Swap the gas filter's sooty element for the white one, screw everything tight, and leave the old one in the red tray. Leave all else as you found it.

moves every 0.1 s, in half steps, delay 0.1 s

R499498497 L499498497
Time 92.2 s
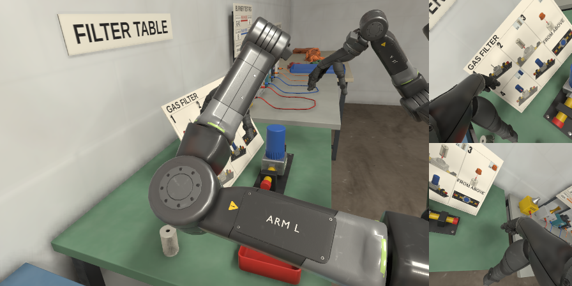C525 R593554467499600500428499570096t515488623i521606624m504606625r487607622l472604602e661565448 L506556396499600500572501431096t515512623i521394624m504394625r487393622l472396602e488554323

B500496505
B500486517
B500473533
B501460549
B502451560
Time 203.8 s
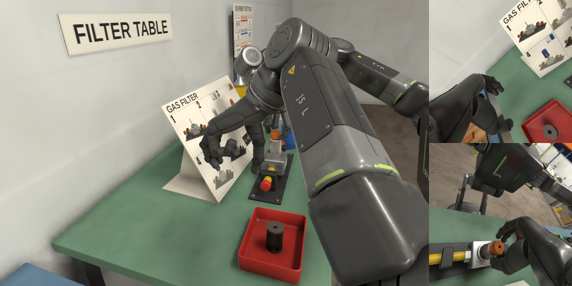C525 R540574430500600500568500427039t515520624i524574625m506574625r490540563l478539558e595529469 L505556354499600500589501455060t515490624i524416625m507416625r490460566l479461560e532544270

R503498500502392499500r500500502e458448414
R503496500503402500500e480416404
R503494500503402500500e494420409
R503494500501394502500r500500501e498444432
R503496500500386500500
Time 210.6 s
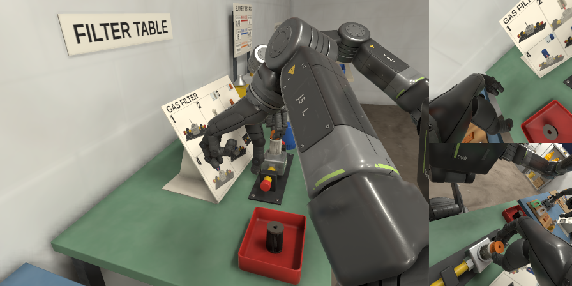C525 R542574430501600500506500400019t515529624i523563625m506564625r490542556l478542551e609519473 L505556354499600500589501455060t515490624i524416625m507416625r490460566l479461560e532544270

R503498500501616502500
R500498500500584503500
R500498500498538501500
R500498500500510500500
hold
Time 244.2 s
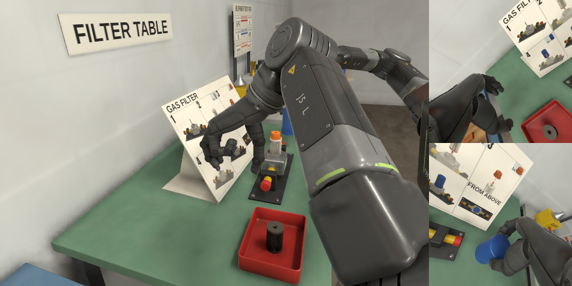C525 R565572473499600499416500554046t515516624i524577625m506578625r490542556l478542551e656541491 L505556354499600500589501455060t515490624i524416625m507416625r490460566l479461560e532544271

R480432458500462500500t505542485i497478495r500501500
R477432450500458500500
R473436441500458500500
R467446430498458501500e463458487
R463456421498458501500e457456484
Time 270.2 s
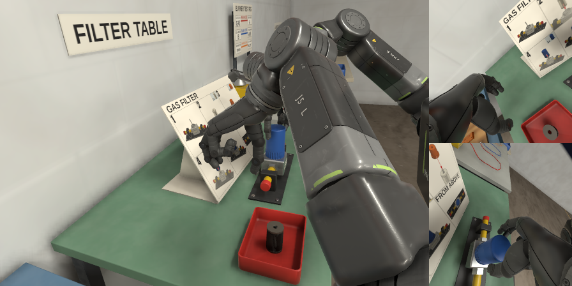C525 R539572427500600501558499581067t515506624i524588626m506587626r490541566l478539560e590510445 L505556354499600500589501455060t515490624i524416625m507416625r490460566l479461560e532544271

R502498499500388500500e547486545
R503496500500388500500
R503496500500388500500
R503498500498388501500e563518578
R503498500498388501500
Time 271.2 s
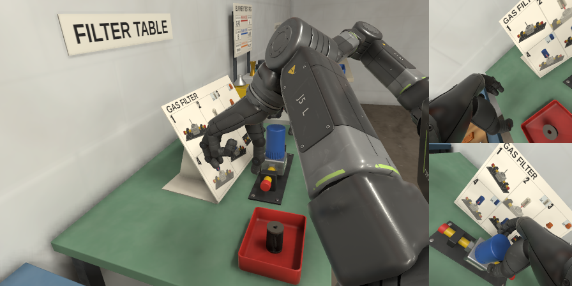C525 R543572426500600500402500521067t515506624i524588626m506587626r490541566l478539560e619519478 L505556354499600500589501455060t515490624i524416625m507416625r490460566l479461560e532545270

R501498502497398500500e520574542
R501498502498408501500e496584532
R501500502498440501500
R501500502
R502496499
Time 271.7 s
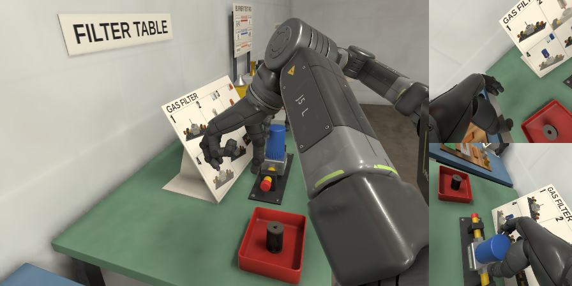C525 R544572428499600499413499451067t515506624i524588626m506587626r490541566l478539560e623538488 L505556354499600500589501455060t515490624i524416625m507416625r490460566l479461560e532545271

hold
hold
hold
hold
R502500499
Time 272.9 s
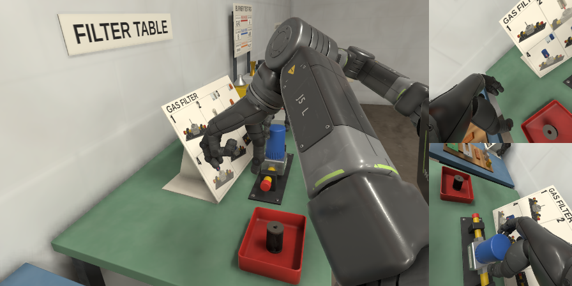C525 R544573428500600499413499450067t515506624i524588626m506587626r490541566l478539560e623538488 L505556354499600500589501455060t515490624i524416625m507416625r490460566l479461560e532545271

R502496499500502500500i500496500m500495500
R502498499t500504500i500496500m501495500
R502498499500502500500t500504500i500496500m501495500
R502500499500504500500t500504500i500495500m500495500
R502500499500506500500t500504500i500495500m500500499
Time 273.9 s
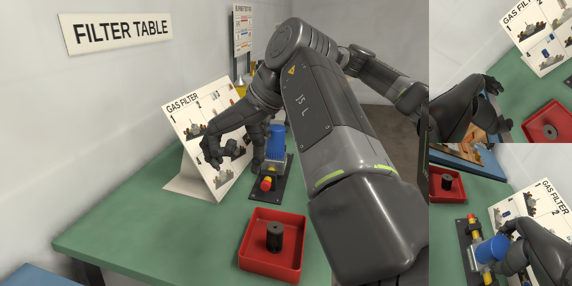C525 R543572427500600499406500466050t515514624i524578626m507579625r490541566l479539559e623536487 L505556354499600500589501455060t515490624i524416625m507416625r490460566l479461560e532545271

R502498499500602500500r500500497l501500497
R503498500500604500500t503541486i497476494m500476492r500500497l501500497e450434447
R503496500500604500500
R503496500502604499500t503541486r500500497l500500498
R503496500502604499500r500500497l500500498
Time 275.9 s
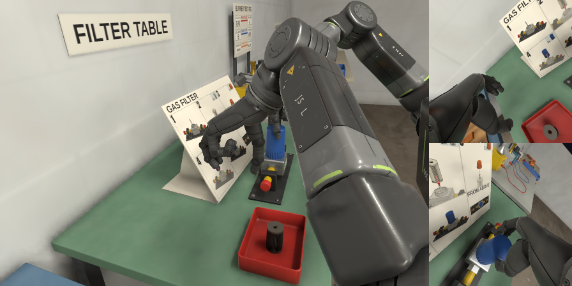C525 R539573426499600502527499596045t503517623i530574625m508580626r490542556l478541551e596506446 L505556354499600500589501455060t515490624i524416625m507416625r490460566l479461560e532544270

R502484499497500500500t499499500i499501500m500503500
R497464500t500498500i499501500m500503500
R501440512499494498500t505492500i498506500m499508500r500498502l501498502
R511422529500486500500t508488500i497512499m499512499r500498506l500498505
R519428550500476500500t509486501i496516500m498516500l500499504
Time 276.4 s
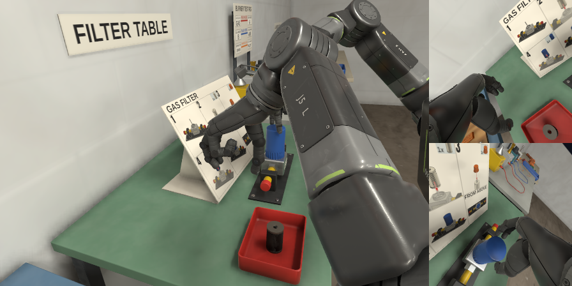C525 R539566426500600501526499596053t503513623i529579626m509584626r490542556l478541551e598504446 L505556354499600500589501455060t515490624i524416625m507416625r490460566l479461560e532544270

R525452566500466500500t507490501i496511500m499511500l500500506e565488549
R528474573500460500500t505494501m499504500r500500502l501500504
R529476575500458500500t503498500m499498500r500500502l501500504
R529474575500458500500t502500500m499496500r500500502
R529474575501458502500m500496500r500500502l500500501
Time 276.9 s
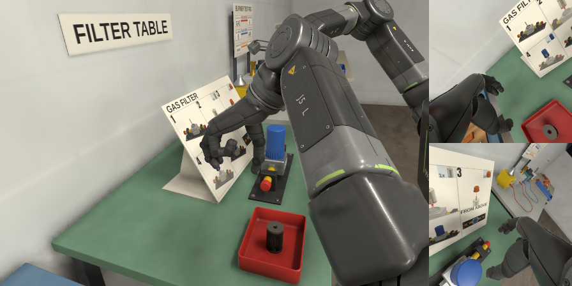C525 R545554441500600500498499600083t514499625i524594626m507598626r490540563l479539558e613502460 L505556354499600500589501455060t515490624i524416625m507416625r490460566l479461560e532544271

R529478575501460502500r500500502
R526478577500460500500r500500502e574532555
R522480573500462500500e568534547
R520482562500468500500e555538542
R516486543501478502500e535534532
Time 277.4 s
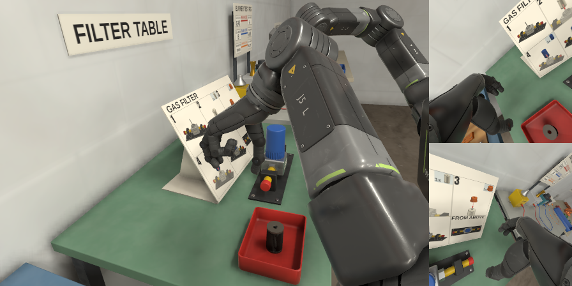C525 R552549461499600500463500593080t515499624i524594626m507594626r490540566l478539559e632510475 L505556354499600500589501455060t515490624i524416625m507416625r490460566l479461560e532544270

R510492520501488502500
hold
hold
hold
hold
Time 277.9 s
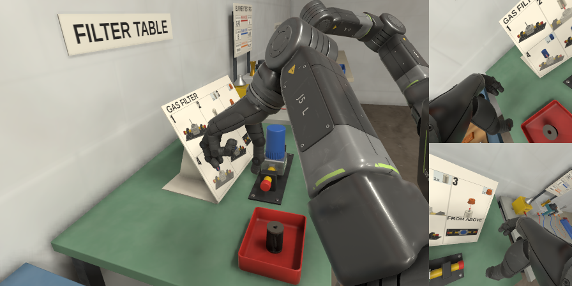C525 R554547466498600500453499588080t515499624i524594626m507594626r490540566l479539559e637514479 L505556354499600500589501455060t515490624i524416625m507416625r490460566l479461560e532544271

hold
hold
R502496499
hold
hold
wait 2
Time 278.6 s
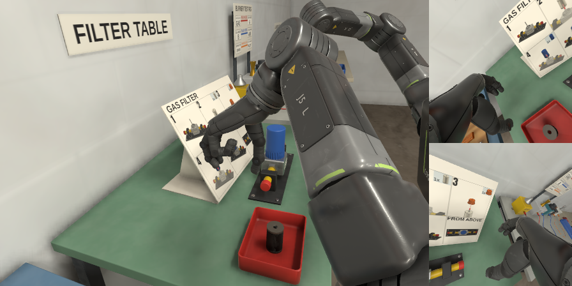C525 R554547466498600500453499588080t515499624i524594626m507594626r490540566l479539559e637514479 L505556354499600500589501455060t515490624i524416625m507416625r490460566l479461560e532544271

hold
hold
hold
hold
hold
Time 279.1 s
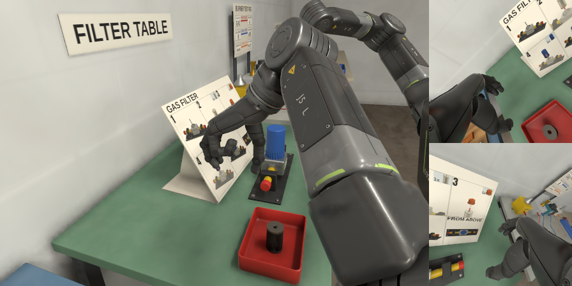C525 R554547466498600500453499588080t515499624i524594626m507594626r490540566l479539559e637514479 L505556354499600500589501455060t515490624i524416625m507416625r490460566l479461560e532544271

done
